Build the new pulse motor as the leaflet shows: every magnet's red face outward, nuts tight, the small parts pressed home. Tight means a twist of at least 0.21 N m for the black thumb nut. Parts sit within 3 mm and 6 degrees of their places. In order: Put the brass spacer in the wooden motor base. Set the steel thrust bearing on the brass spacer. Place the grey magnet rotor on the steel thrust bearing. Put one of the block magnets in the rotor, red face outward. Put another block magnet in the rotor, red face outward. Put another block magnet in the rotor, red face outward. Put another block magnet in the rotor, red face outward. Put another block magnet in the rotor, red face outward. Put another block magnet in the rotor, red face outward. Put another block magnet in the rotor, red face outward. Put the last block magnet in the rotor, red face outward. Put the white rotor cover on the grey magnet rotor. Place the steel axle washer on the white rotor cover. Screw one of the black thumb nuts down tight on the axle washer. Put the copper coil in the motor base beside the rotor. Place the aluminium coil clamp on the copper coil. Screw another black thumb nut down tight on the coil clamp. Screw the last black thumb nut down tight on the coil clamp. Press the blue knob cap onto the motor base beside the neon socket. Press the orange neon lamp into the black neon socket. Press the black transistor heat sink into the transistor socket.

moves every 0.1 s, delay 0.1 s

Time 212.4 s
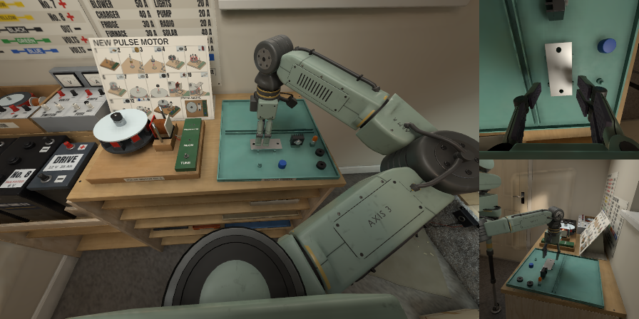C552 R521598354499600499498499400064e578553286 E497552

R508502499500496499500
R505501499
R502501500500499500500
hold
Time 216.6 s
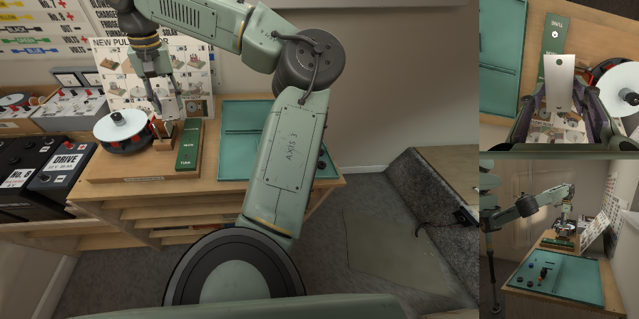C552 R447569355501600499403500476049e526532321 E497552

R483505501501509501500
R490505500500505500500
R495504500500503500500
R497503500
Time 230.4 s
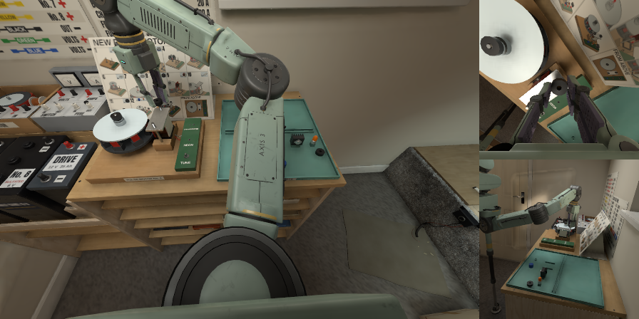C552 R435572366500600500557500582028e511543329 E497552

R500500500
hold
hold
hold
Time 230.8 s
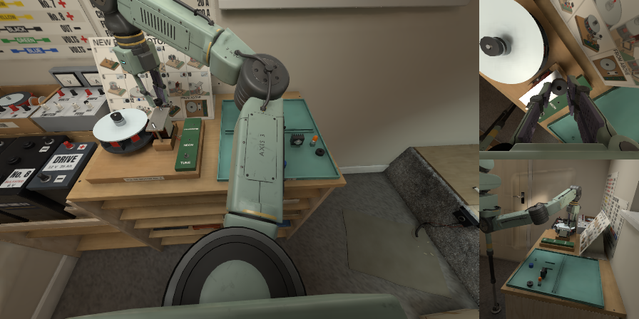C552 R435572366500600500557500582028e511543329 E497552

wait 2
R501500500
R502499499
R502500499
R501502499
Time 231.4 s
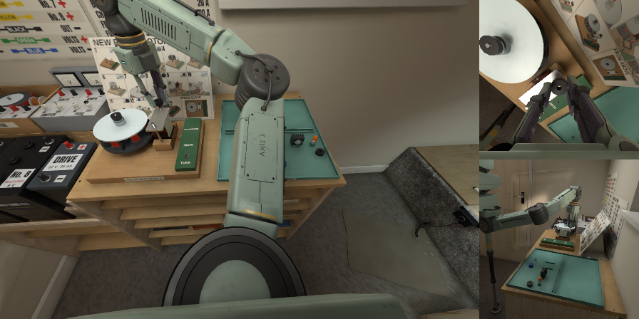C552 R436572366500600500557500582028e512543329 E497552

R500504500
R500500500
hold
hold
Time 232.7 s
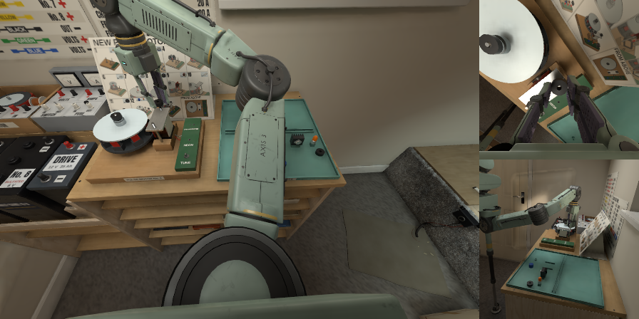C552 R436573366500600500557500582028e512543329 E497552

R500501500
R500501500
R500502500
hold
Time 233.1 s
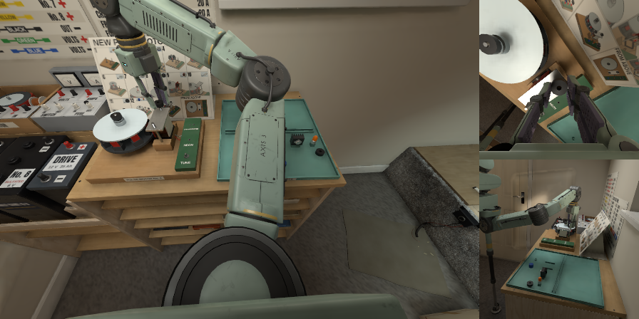C552 R436573366500600500557500582028e512544329 E497552

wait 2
R501500500
R501502500
R501503500
R500504500
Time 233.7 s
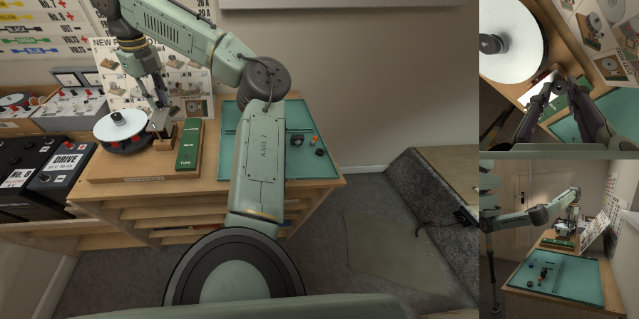C552 R436574366500600500557500582028e512544329 E497552

R500504500
R500504500
R500503499
R500500500
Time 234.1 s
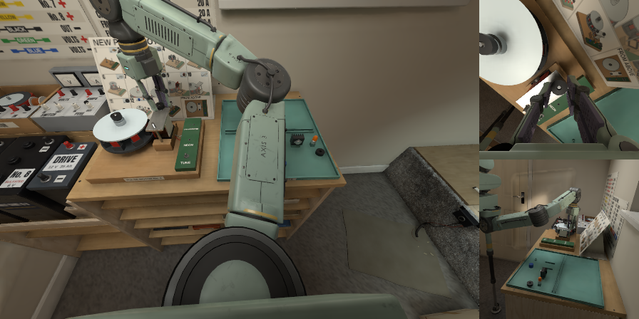C552 R436575366500600500557500582027e513545330 E497552

hold
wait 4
R501500500500525500500
R500500500500549500500e502493497
R500500500500556500500
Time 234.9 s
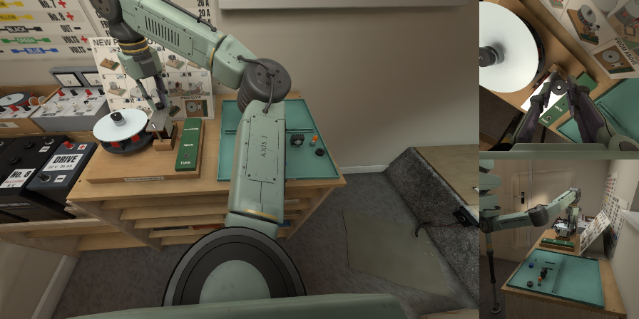C552 R436575366500600500576500565027e513545330 E497552

R500500500500558500500e502489496
R500500500500558500500
R500500500500559500500e501488495
R500500500500558499500
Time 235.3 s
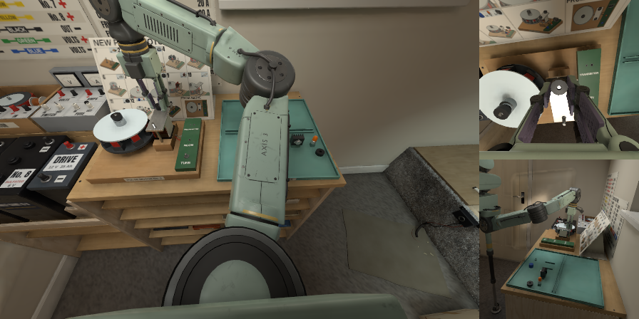C552 R436576366499600500599501483027e514541328 E497552

R500500500500559499500e500487494
R501500501500559500500e500486494
R502500501499558500500
R502500501499558500500e500497499
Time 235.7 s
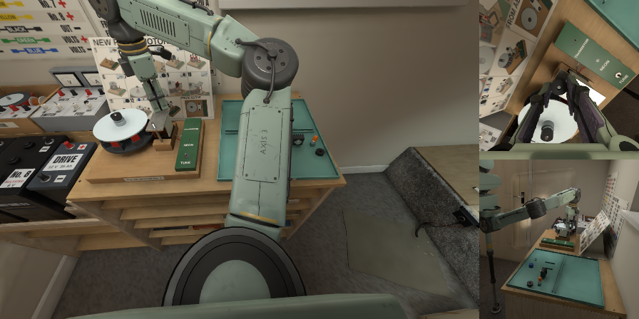C552 R435575366500600500550500413027e514535326 E497552

R502500500500558499500
R502500500500559499500
R502500500499558499500e500501500
R502500500499559499500
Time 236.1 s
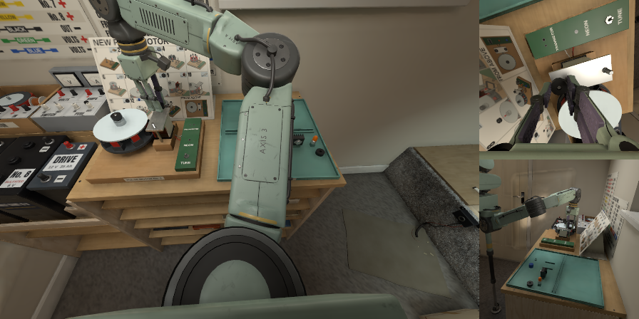C552 R435576366500600500465500406027e514534325 E497552

R502499500499558500500e500503501
R502499500499558500500
R502499499499558500500e500501501
R502499499499558500500
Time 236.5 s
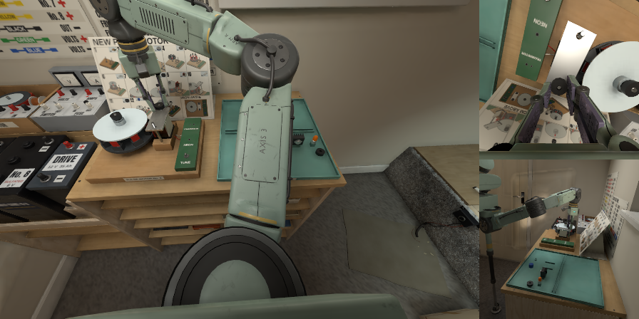C552 R435575367500600500405500468027e513534325 E497552

R502499499499558500500e501499499
R501499498499559500500e501503501
R501499498499559500500
R501499498500558500500e501502501
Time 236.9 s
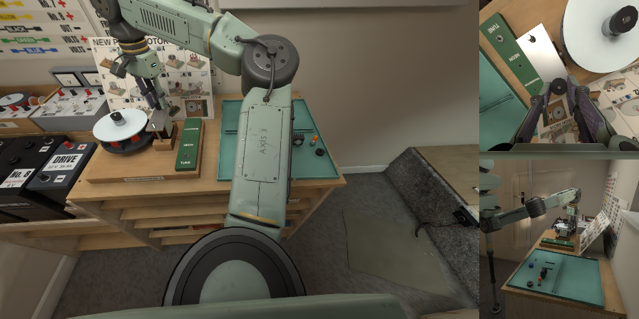C552 R436575366500600500415500553027e514534325 E497552

R500499498500557500500
R500499499500559500500
R500499499500555500500e501488493
R500499499500533500500
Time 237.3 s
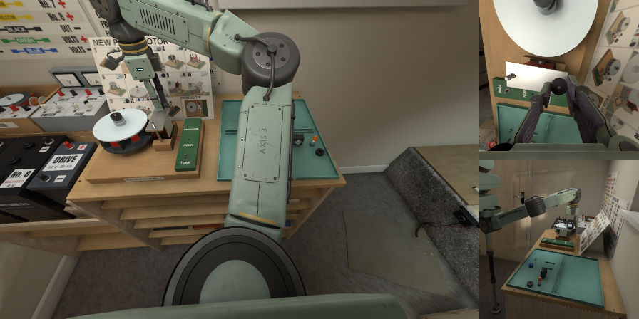C552 R436576366500600500485500599027e514533324 E497552

R500499499500512500500
hold
hold
R500499499500500500515
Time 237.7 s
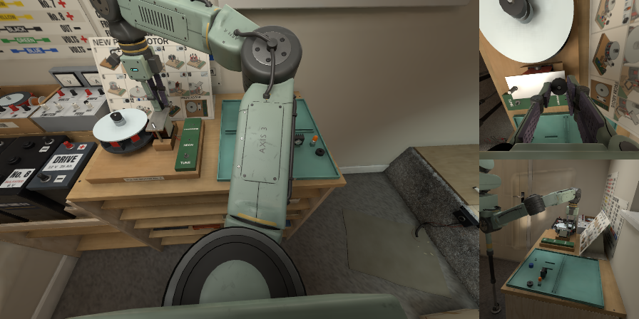C552 R436576366500600500505500600027e514531323 E497552

R500499499500500500509
R500499500
hold
R500500500500496500500
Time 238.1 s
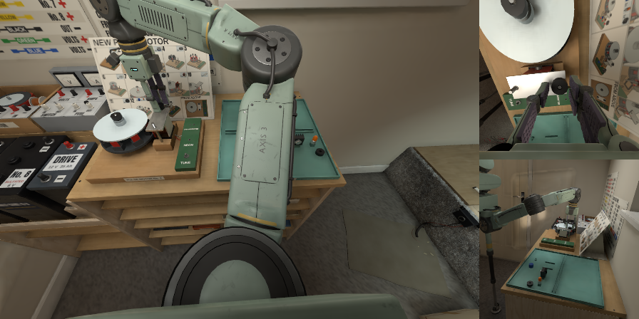C552 R436575366500600500505500600036e514531323 E497552

R500500500500476500500
R499501500500454500500e501511505
R499502500500445500500
R500500499500443500500e501513506
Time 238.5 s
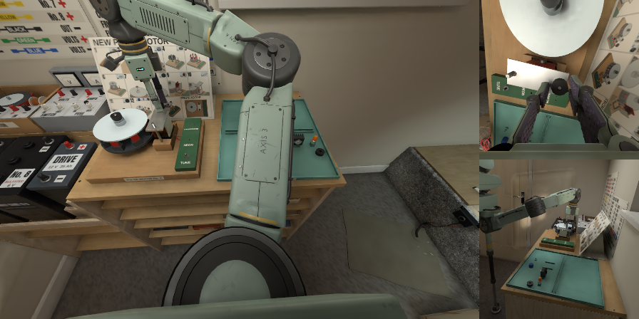C552 R436575366500600500460500591036e514533324 E497552

R501500500500443500500
R501500500500442500500e499511505
R500501501500442500500
R500500500500442500500e498510505
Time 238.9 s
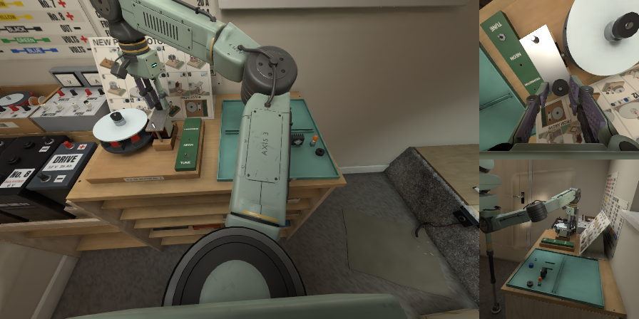C552 R436575366500600500404500528036e514539327 E497552

R500500500500443500500
R499500500500443499500e497508503
R499501501500442499500
R499501500500443500500e500498499
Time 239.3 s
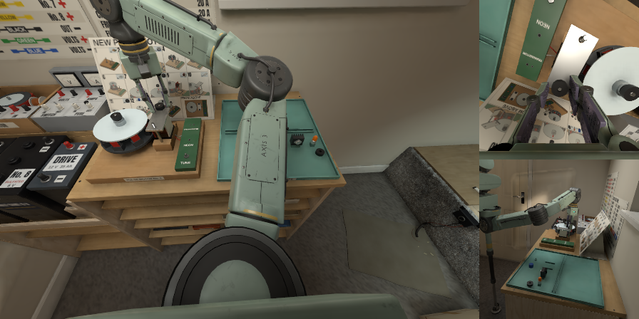C552 R436575366500600500416500445036e513544329 E497552

R500501500500442500500e502495498
R501499500501442500500
R499500500500441500500e499502501
R499501501500443500500e500495498
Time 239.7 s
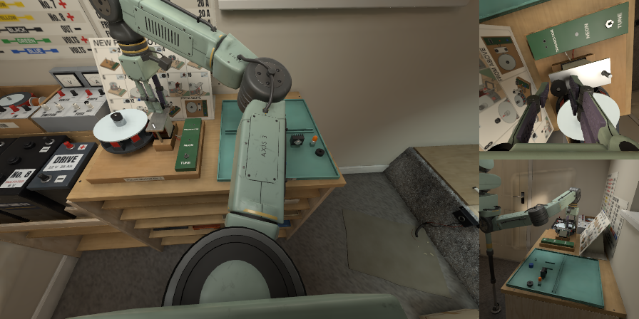C552 R436576366500600500489500401036e513545329 E497552

R499499500500443500500
R500499500500442500500e498505502
R500500501500442500500e501496498
R500500500500443500500e502495498
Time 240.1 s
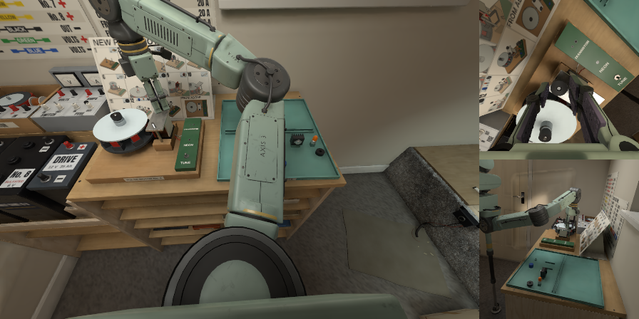C552 R435576366500600500569500428036e512545329 E497552

R501499500500443500500
R500500500500443500500e501501500
R500501500500443500500e502494497
R501500499500446500481
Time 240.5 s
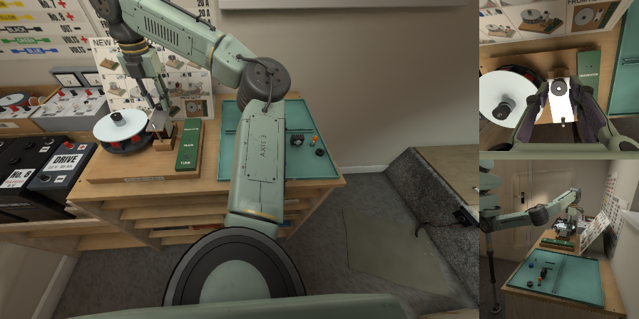C552 R436576366500600500600500506036e512544329 E497552

R501500500500466500500
hold
R501500501500499500500
hold
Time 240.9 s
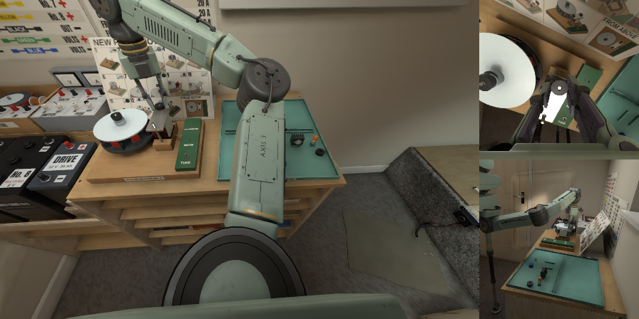C552 R436576366500600500589500546028e512545330 E497552

hold
R501500501500504500500
R501500500500525500500e502493497
R501500500500547500500
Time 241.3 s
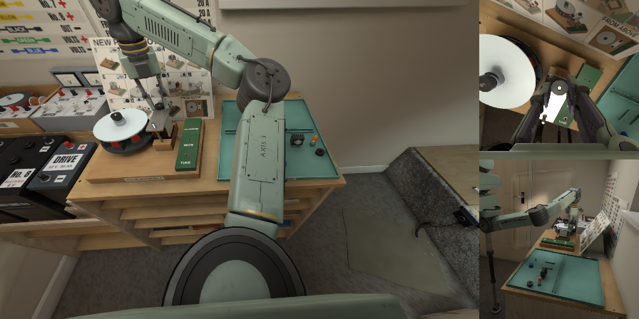C552 R436575366500600500592500540027e513545330 E497552

R501500501500558500500e502489496
R502500501500561500500
R502500501500560500500e502488495
R502500501500560500500
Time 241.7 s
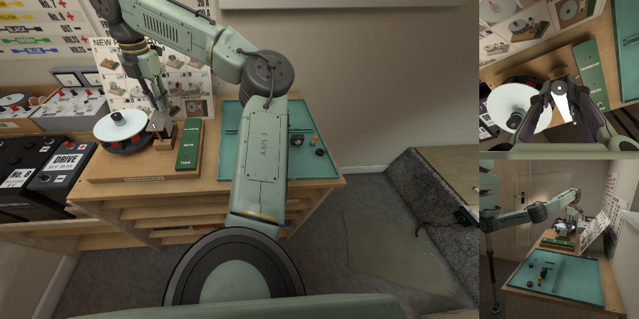C552 R435576366500600500591500459027e513541328 E497552

R502500500500560499500e502487494
R502500500500560499500
R502500500500559500500e501488494
R502500500499559500500e500496498
